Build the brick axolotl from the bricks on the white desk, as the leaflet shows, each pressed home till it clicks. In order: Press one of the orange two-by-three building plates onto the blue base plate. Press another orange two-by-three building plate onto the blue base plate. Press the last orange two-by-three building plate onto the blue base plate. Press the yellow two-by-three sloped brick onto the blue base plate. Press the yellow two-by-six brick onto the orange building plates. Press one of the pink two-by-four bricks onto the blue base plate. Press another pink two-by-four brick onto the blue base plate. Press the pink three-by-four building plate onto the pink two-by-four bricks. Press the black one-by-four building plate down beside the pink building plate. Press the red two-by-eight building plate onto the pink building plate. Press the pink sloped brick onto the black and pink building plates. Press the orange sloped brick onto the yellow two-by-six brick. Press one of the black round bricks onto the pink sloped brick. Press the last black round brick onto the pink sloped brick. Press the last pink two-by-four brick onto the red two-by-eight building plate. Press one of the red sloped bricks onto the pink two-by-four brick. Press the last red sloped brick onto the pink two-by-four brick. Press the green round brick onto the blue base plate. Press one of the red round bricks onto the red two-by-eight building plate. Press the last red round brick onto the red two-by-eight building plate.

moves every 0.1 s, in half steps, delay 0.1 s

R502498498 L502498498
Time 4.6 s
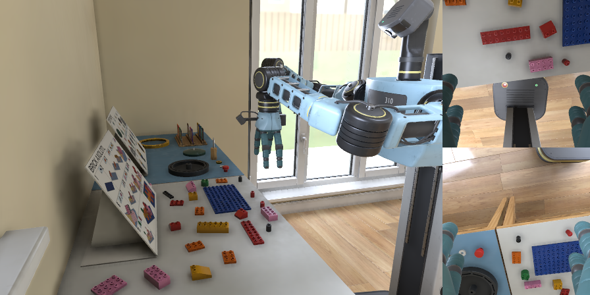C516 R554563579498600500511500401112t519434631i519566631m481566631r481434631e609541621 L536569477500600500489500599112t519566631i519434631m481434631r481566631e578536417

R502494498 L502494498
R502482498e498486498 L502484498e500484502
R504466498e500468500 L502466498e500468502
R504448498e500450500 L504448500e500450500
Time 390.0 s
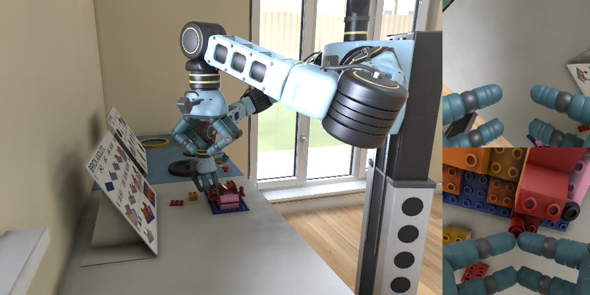C516 R489612515499600500547500412003t519491609i519510609m481508609r481493609e539539570 L496546408499600500409500541022t519519609i519481609m481481609r481519609e555517367

R502454502r500497500
R502450502
R502452502t500494500i500506500m500507500r500493500
R502452502t500484502i500516502m500517502r500483502
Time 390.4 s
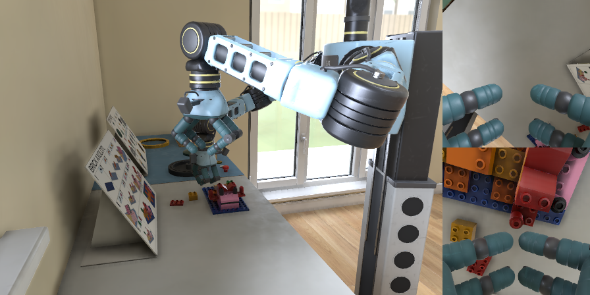C516 R489604515498600500547500412006t519489609i519511609m481510609r481490609e539537572 L496546408500600500409500541022t519519609i519481609m481481609r481519609e555517367

R504444504t500473511i500526511m500526511r500474511
R513428507i500522510m500522510r500478510
R523414509i500515508m500515508r500484508
R530406515e502460534
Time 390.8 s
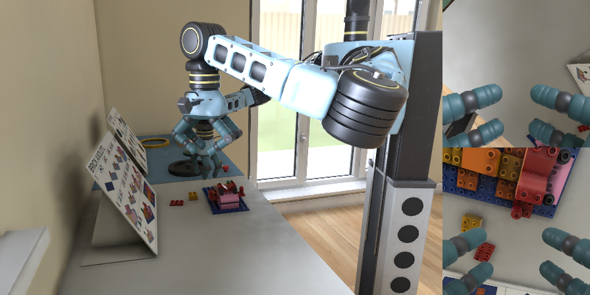C516 R491593516498600499547500412055t519463620i519535619m481535619r481465619e539533575 L496546408500600500409500541022t519519609i519481609m481481609r481519609e555517367

R532408516
R528420515
R523438509i500501500m500501500
R515462506
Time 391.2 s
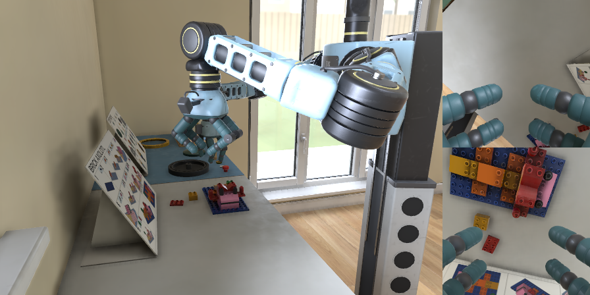C516 R495580518498600499547501412059t519462620i519537620m481537620r481462620e539527581 L496546408499600500409500541022t519519609i519481609m481481609r481519609e555517367

hold
hold
hold
hold
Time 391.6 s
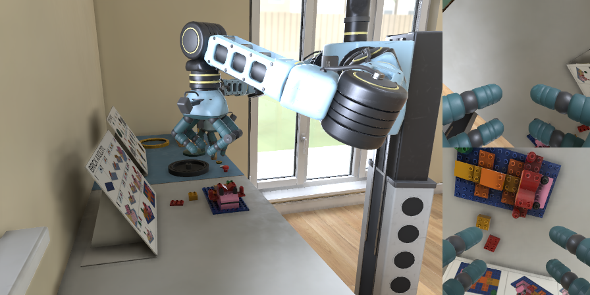C516 R496577518499600500547500412059t519462620i519538620m481538620r481462620e539526581 L496546408500600500409500541022t519519609i519481609m481481609r481519609e555517367

hold
hold
hold
hold
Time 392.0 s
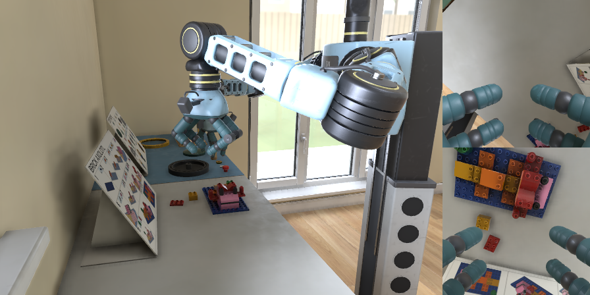C516 R496577518499600500547500412059t519462620i519538620m481538620r481462620e539526581 L496546408499600500409500541022t519519609i519481609m481481609r481519609e555517367

hold
hold
hold
hold
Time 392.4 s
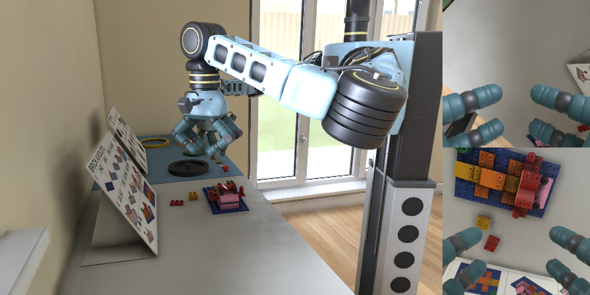C516 R496577518499600500547500412059t519462620i519538620m481538620r481462620e539526581 L496546408499600500409500541022t519519609i519481609m481481609r481519609e555517367

done
